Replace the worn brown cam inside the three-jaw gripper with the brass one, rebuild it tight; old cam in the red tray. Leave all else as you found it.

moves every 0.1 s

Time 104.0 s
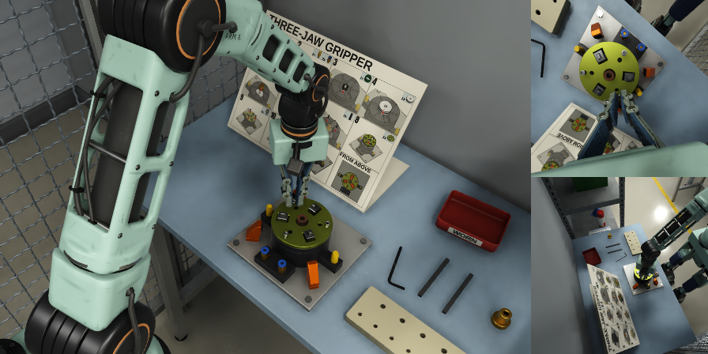C547 R516689412500600500403500474008e477560359

R500501500500444500500
R500501500500444501500
R500501500500444501500
R500501500500445501500
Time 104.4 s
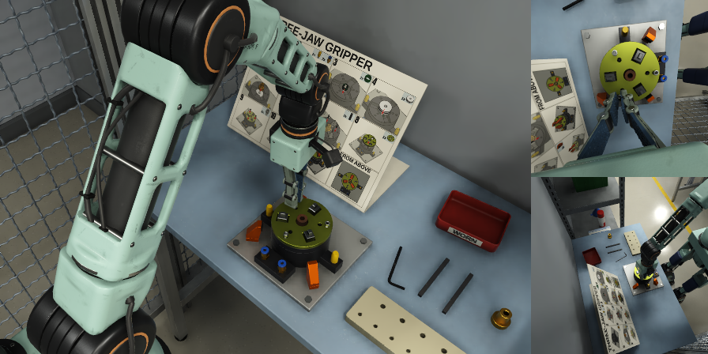C547 R516689412500600499454499411008e483560355

R500501500500445500500
R500501500501444500500
R500501500500445501500
R500501500500444501500
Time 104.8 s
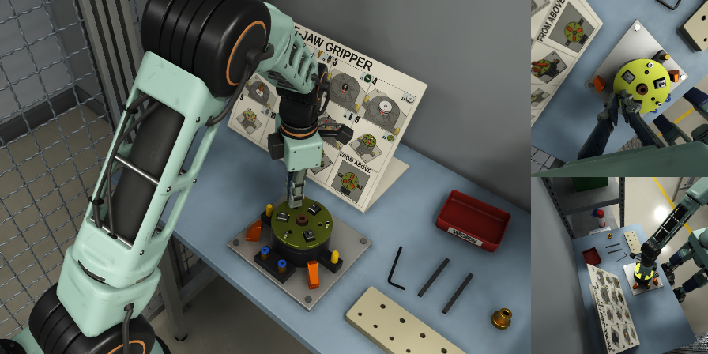C547 R516689412500600499535499406008e488561352

R501501500500444500500e518504490
R501501500500444500500
R501501500500444500500
R501501500500445500500
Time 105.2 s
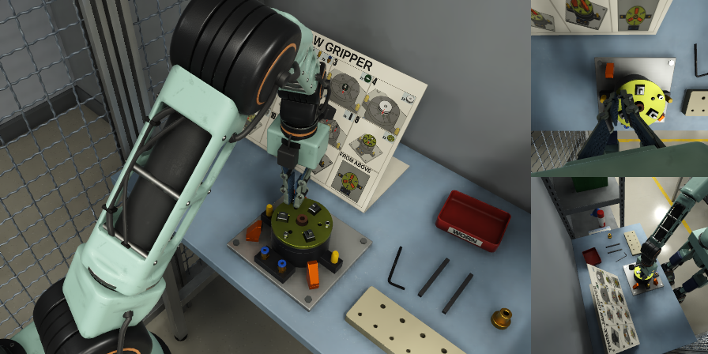C547 R516689412501600500594499465008e495562348

R501501500500445500500
R500501500500446500500
R500501499500445500500
R501501499500445500500e519509490
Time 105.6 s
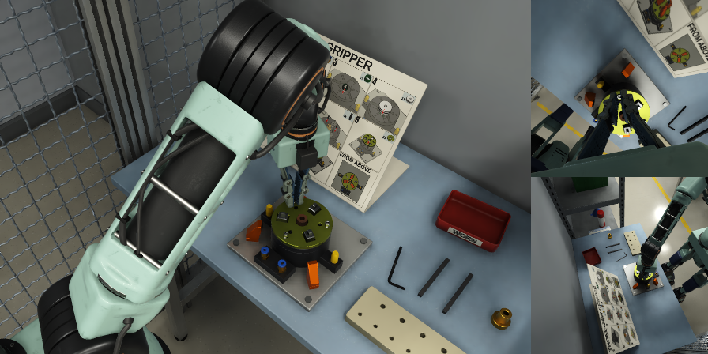C547 R516688412501600500589499545008e501564344

R501501499499444500500
R501501499499444500500
R500501499500445500500
R500501499500445501500
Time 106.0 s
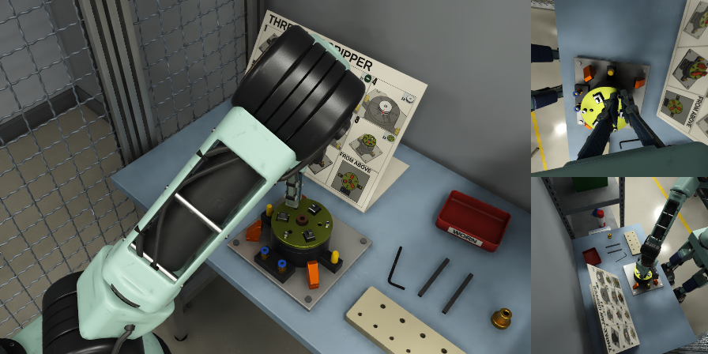C547 R515688412501600500526499597008e508568340

R501501499500445501500e521516489
R501501499500445500500
R501501500500449500500
R501501500500468500500
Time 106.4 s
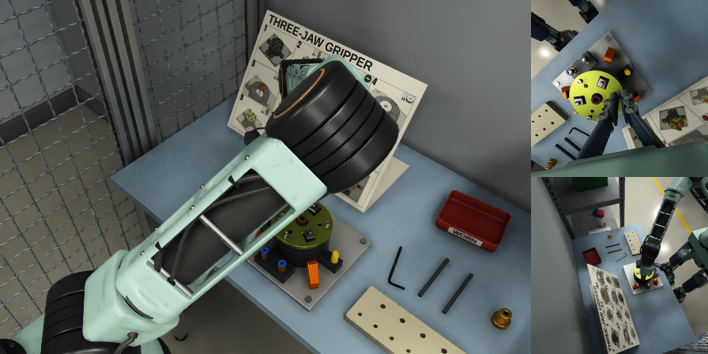C547 R515688412500600500451500587008e516575336

R501501500500489500500
hold
hold
R501500500500500500514
R501500500500504500508
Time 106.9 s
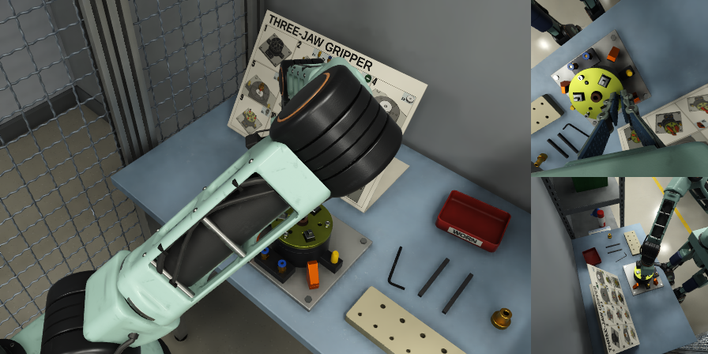C547 R516688412500600500447500585009e517575335

R500500500500524500500
R499500500500545500500e487489507
R499500500500554500500
R500500500500555500500
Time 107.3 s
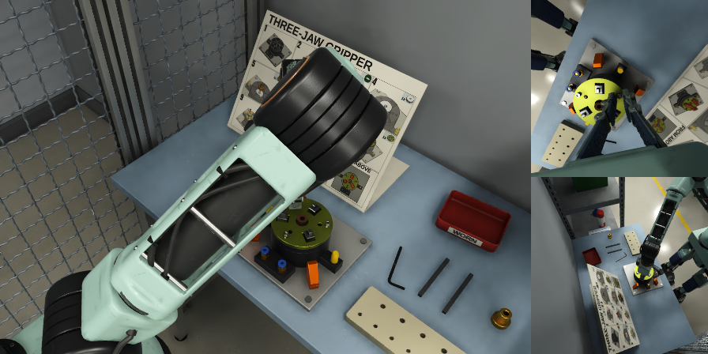C547 R516688412500600500501500600016e512571337

R500500500500555500500
R500500500500555500500
R500500500500556500500
R500500500500556500500e485492509
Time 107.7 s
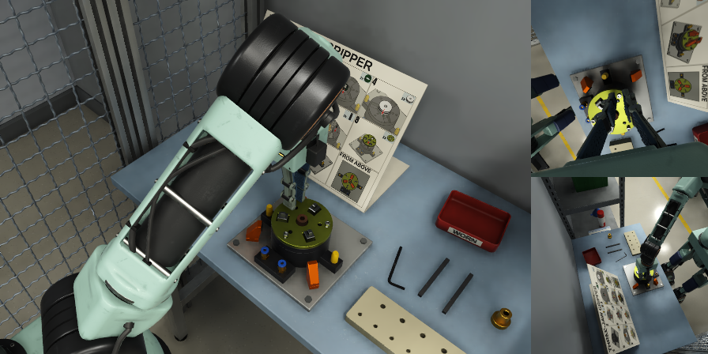C547 R516688412500600500575500566016e504566342

R500500500500555500500
R500500500500555500500
R499500500500555500500
R500500500500555500500
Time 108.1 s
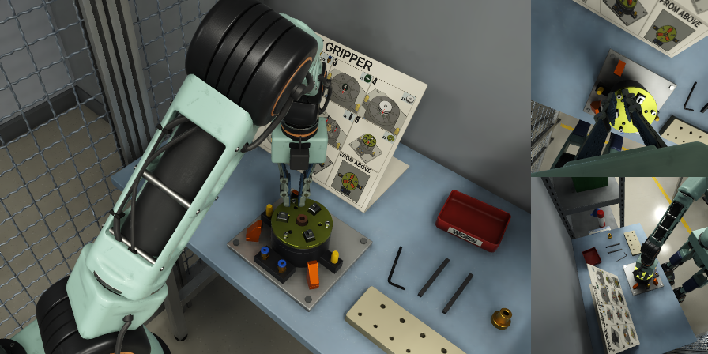C547 R516688412500600500599500489016e497563346

R500500500500555500500
R500500500500555500500
R499500500500556500500e489498507
R500500500500556500500
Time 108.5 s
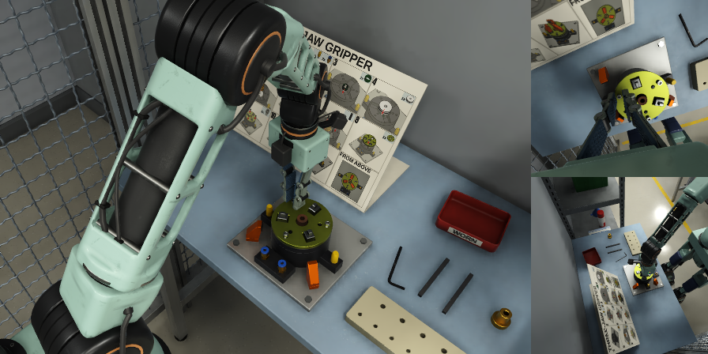C547 R516688412500600500559500419016e491561350

R500500500500555500500
R500500501500555500500
R500500500500555500500
R500500500500555500500
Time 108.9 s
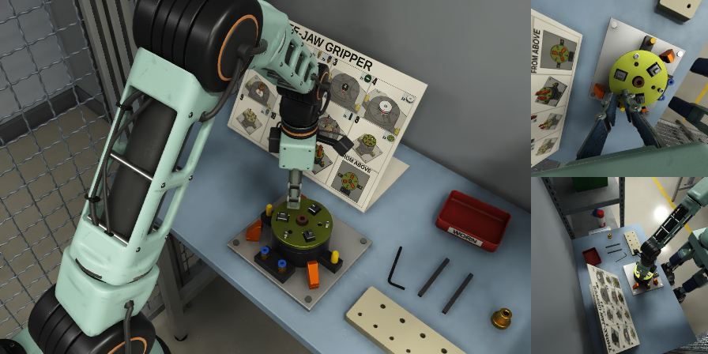C547 R516688412500600500479500402016e485560353

R500500500500555500500
R500500500500556500500
R500500500500555500500
R500500500500555500500
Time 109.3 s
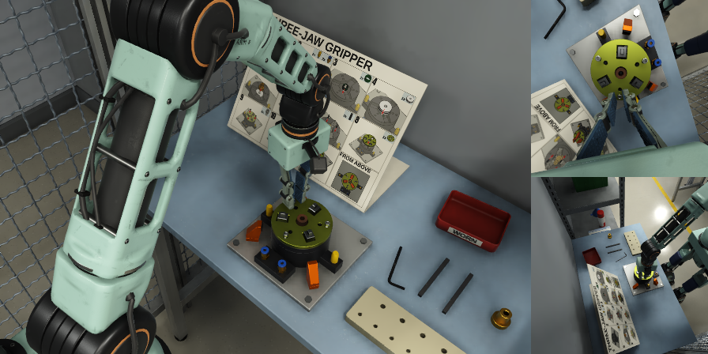C547 R516688412499600500413499450016e480560357

R500500500500555500500e490500507
R500500500499551500500
R500501500499532500500
R500501500500511499500
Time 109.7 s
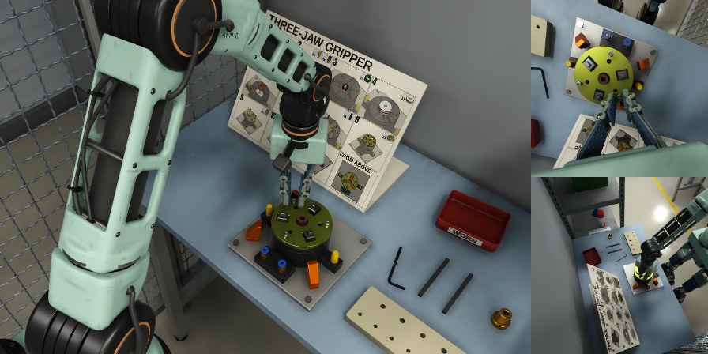C547 R516688412499600500401499516016e476560360

R500501500
R500500500
hold
R500500500500500500491
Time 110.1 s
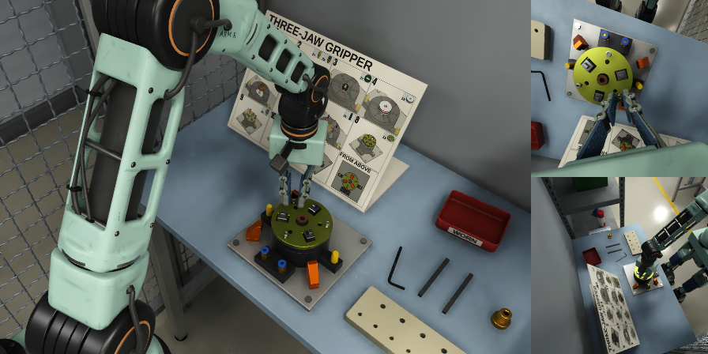C547 R516689412500600500402500518016e475560360

R500501500
hold
hold
R501502500500496500500
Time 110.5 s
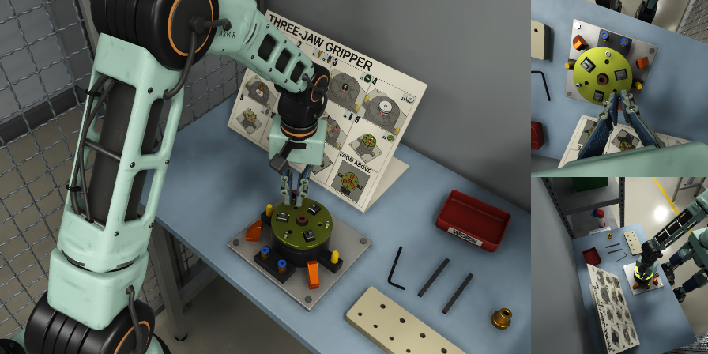C547 R516689412500600500402500518009e475560360

R501502500500477500500
R501502500500456500500
R501502499500446501500
R501502499500444500500
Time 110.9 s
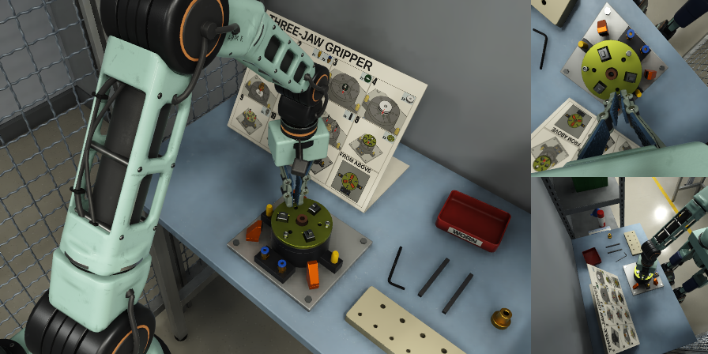C547 R516689412500600500406500465008e479560358

R501502499500444500500e516501491
R502502500500444500500
R502501499500444500500
R502501499500443500500
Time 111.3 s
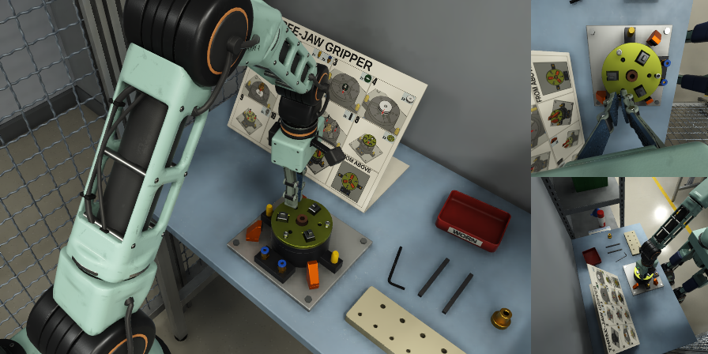C547 R516688412500600500464500407008e484560354

R502502500500444500500
R502502500500444500500
R501501500500444500500
R501501500500444500500e517504490
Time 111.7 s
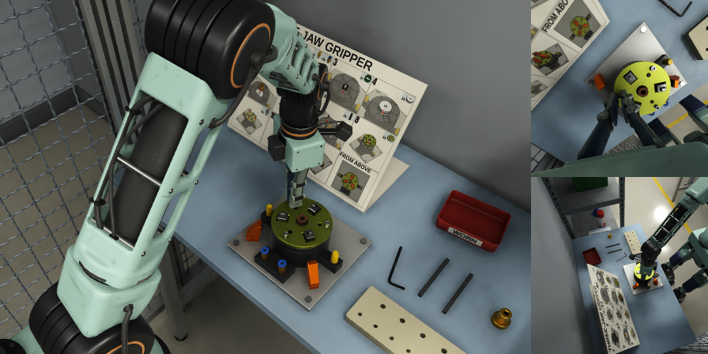C547 R516688412500600500545500411008e490561351

R501501500500444500500
R501501500500443500500
R501501500500444500500
R501501500500444500500
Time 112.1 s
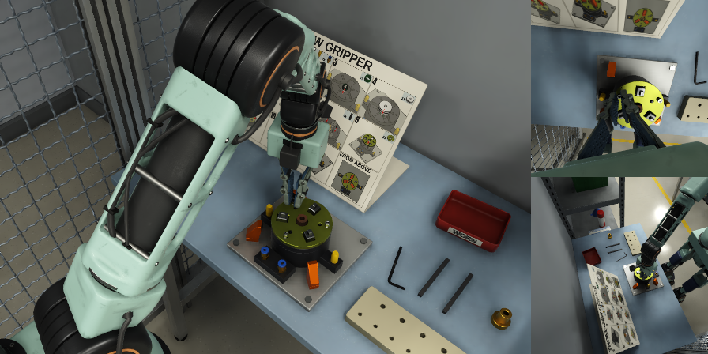C547 R516688412500600500596500473008e496563347

R501501500500444500500
R501501500500444500500e519509490
R501501500500444500500
R501501500500444500500
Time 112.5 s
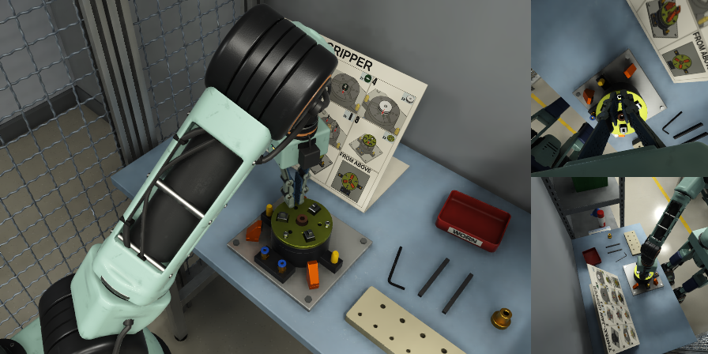C547 R516688412501600500584499554008e503566343

R500501500500444500500
R500501500500444501500
R500501500500445501500e521514489
R500501499500445500500
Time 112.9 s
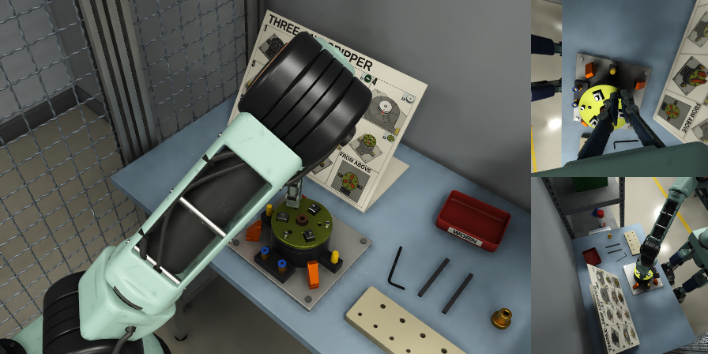C547 R516688412500600500516500599008e511570338

R500502499500444500500
R500502499500448500500
R500502499500468501500
hold
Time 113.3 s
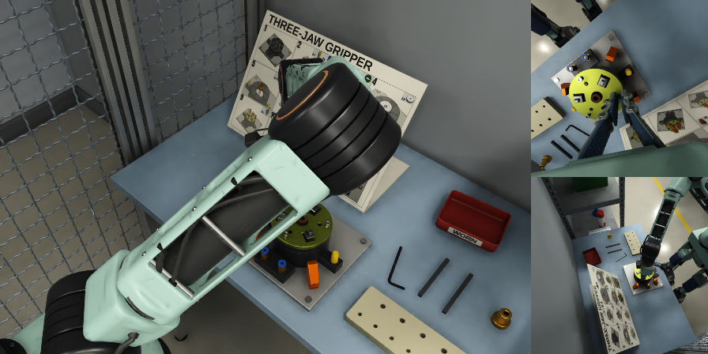C547 R516688412500600500452500587008e517575335

hold
R500502499500500500500
hold
R500500500
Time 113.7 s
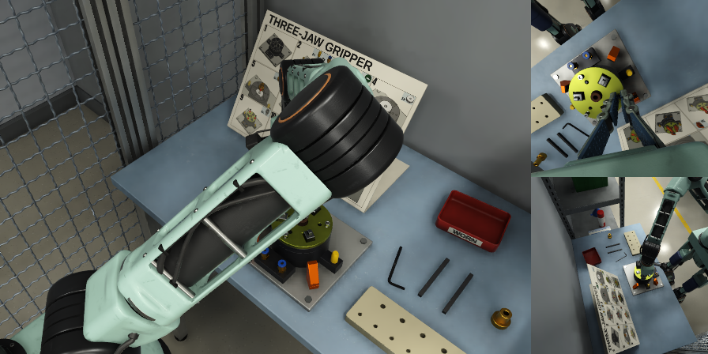C547 R516688412500600501447499585008e517575335

hold
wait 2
R500500500500500500508
hold
R500500500500501500500
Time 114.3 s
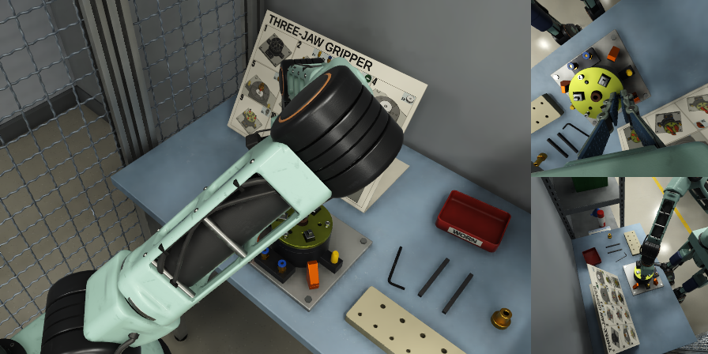C547 R516688412500600500447500585008e517575335

hold
hold
hold
R500501499500501500500
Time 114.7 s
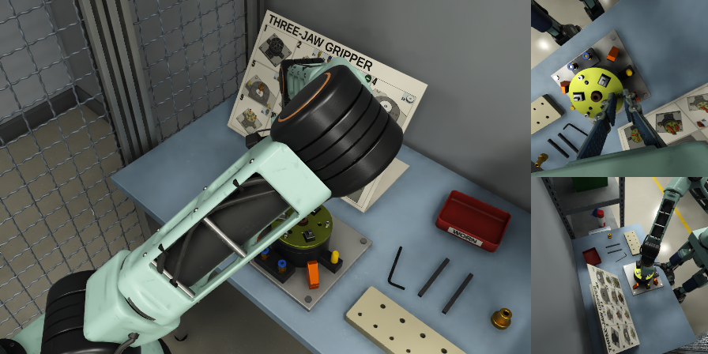C547 R516688412500600500448500586016e517575335

R500501499500519500500
R500500500500541500500
R499500501500552500500
R500500501500555500500
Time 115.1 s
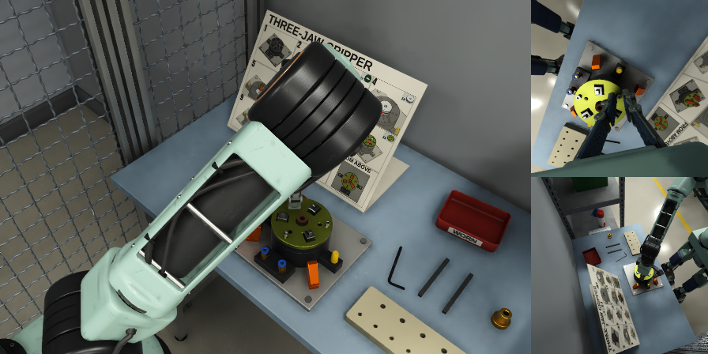C547 R515688412500600500507500600016e512571338

R500500500500555500500
R500500500500555500500e485491509
R500500500500555500500
R500500500500555500500
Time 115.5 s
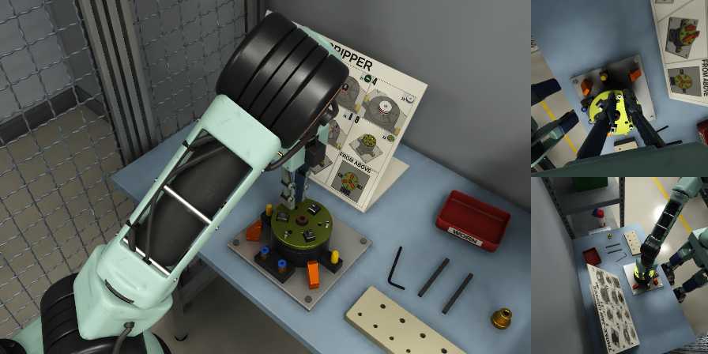C547 R516688412500600500578500562016e505566342

R500500501500555500500
R500500500500556500500
R500500500500556500500
R500500500500555500500
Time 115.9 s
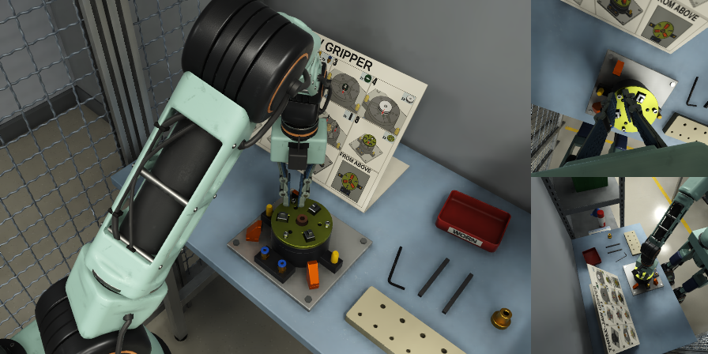C547 R516689412500600500599500483016e497563346

R500499500500555500500e487496508
R500500500500555500500
R499500500500556500500
R499500500500555500500
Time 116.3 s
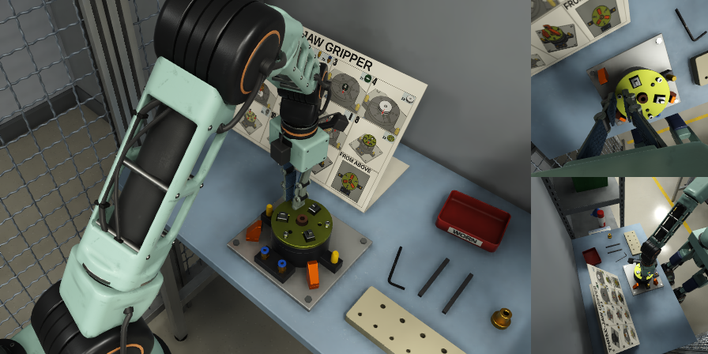C547 R516688412500600500553500415016e491561350

R500500500500555500500
R500500500500555500500
R500500500500555500500
R500501500499556500500e490499507
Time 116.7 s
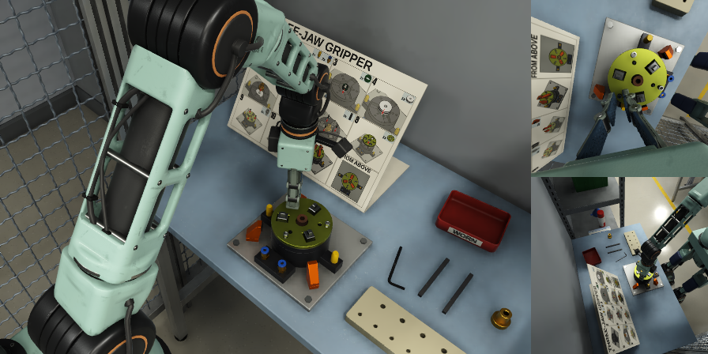C547 R516688412500600500473500404016e485560354

R501501500499555500500
R501500500500555500500
R499500500500555500500
R499500499500556499500
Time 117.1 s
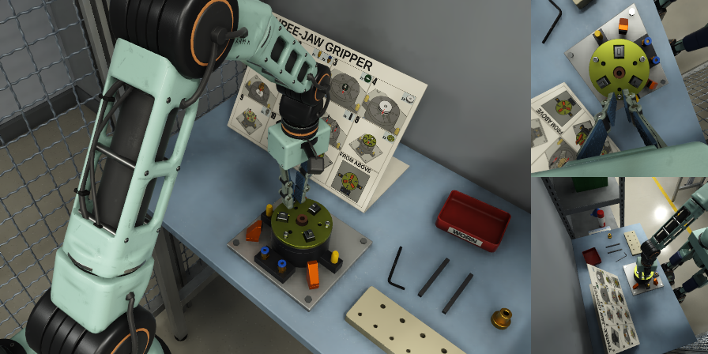C547 R516688412499600500411499455016e480560357

R500500500500555499500
R500500500500554500500
R501501500500537500500
R501501500500514500500
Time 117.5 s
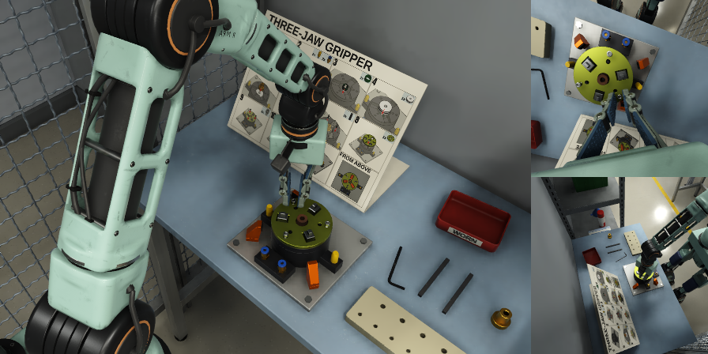C547 R516689412500600500402500517016e475560360

hold
hold
R500500500500500500491
hold
R500501500
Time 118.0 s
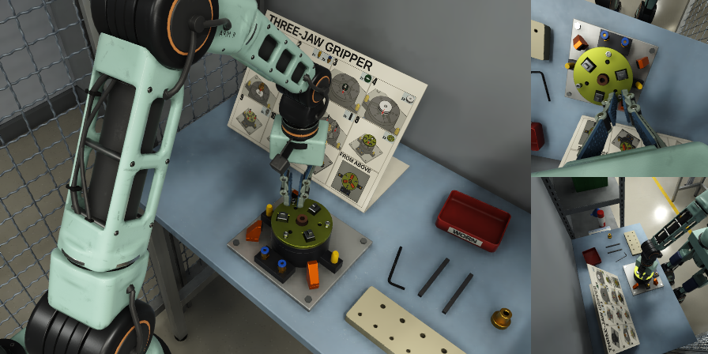C547 R516689412499600500402499518011e475560360

hold
R500502500500498500500
R500502500500481500500
R500502500500459500500e512500493
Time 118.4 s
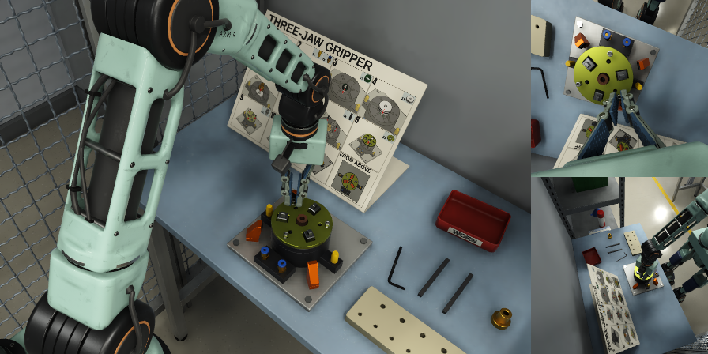C547 R516688412499600500400499507008e476560360

R500502500500447500500
R500502500500443500500
R500502500500443500500
R500502500500443500500
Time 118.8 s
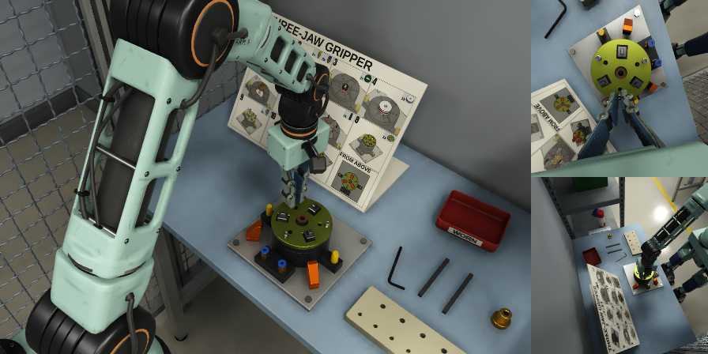C547 R516688412500600500426500433008e481560356

R500502500500443500500
R500502500500444500500
R500502500500444501500e517503491
R500502500500443501500
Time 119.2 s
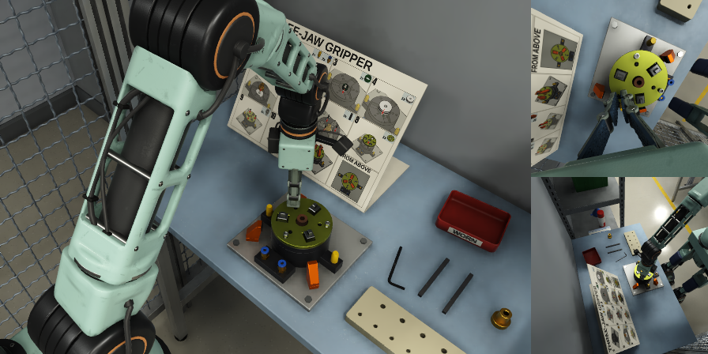C547 R516688412500600500500500400008e486560353

R500502499500444500500
R500502499500444500500
R500502499499444500500
R500502499499444500500e518506491
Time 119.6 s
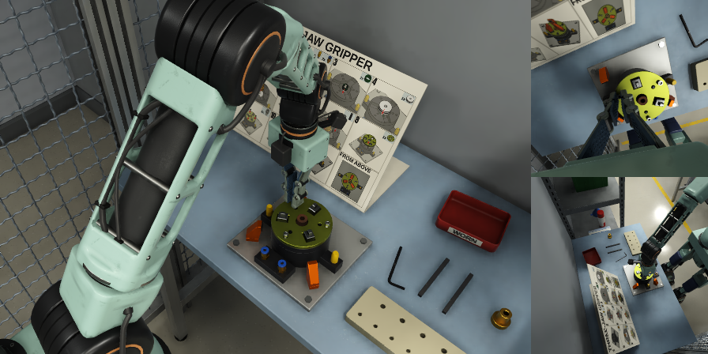C547 R516688412501600500575499433008e492561349

R500502499500444501500
R500502499500444501500
R500502500500443500500
R500502500500444500500
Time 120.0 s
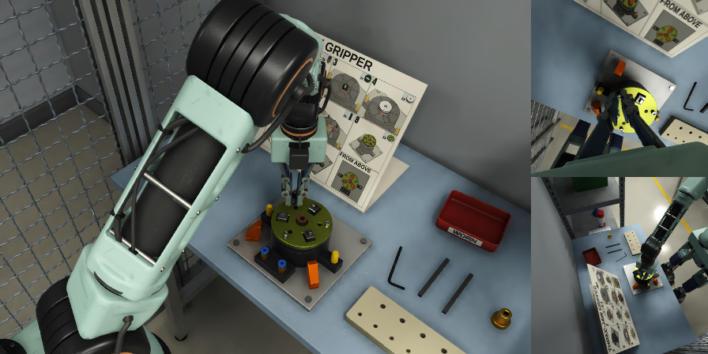C547 R516688412500600500600500500008e499564345

R500502500499444500500
R500502500499444500500
R500502500500443501500e521512489
R500502500500443501500
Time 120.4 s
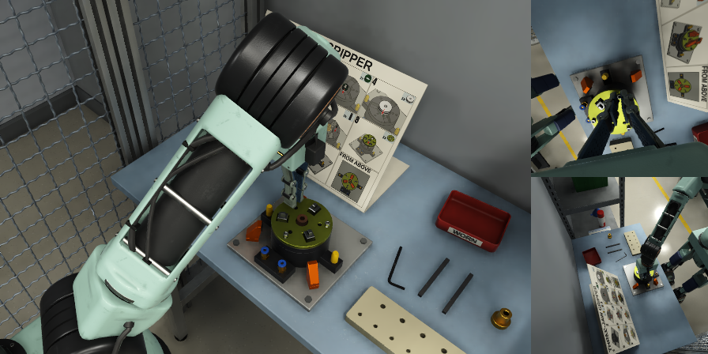C547 R515688412501600500559500581008e506567341

R500502500500443501500
R500502500500444500500
R500502500500444500500
R500502500500445501500e521517489
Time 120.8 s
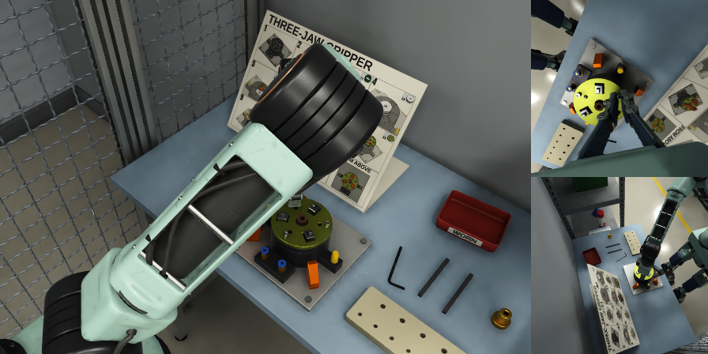C547 R515688412501600500479500598008e513572337

R500502500500462501500
hold
R500502500500497500500
hold
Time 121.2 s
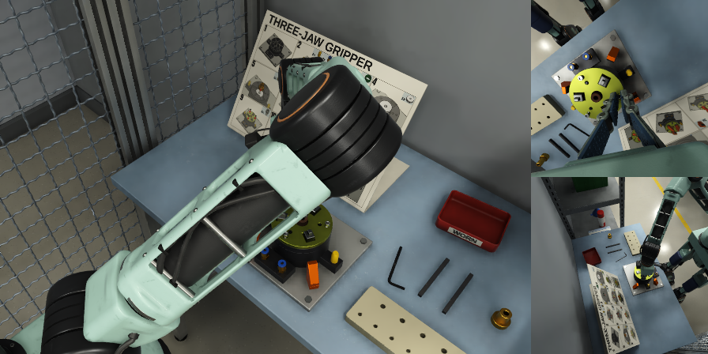C547 R515688412500600500449500586008e517575335

R500500500500500500500
hold
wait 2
R500500500500500500508
hold
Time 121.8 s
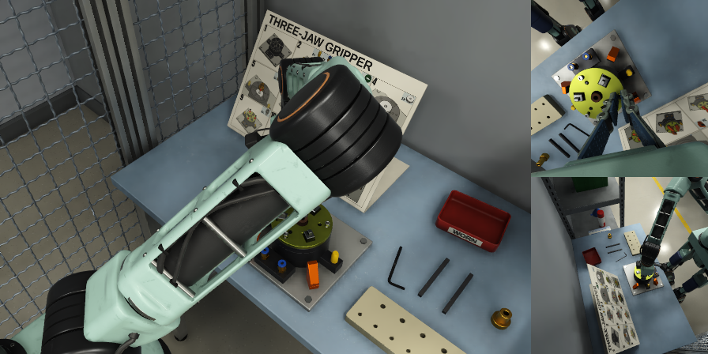C547 R515688412500600500449500586012e517575335

R501501500500499500500
hold
hold
R500500499500515500500
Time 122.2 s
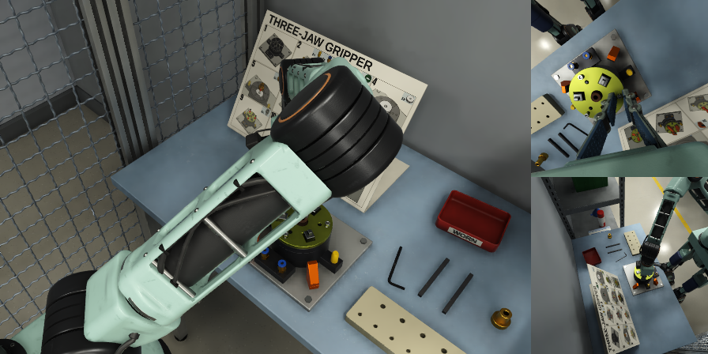C547 R516688412500600500450500587016e517576335

R500500499500537500500
R499500500500551500500
R499500501500555500500
R500500501501555500500
